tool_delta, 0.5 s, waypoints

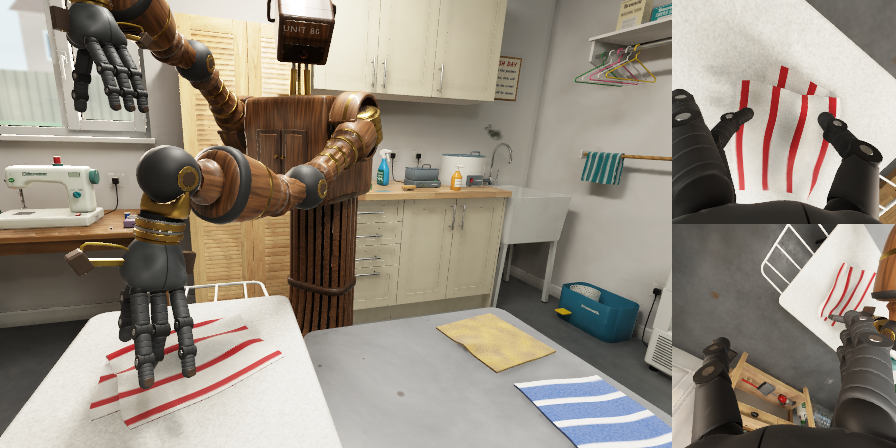R -404 -47 628, 0 100 0, 88 0 -47, 126, tips 0 -75 145, 23 74 147, 0 74 147, -23 74 147. L -258 279 410, -18 97 -19, -72 0 69, 76, tips 0 50 145, 23 -99 132, 0 -43 146, -23 -102 129. Camera 1220, 1 24 97, 100 -3 0

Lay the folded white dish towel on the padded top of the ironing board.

R500501500500500500500 L483505485510493460503t500499500i500499498m500496500r500499499
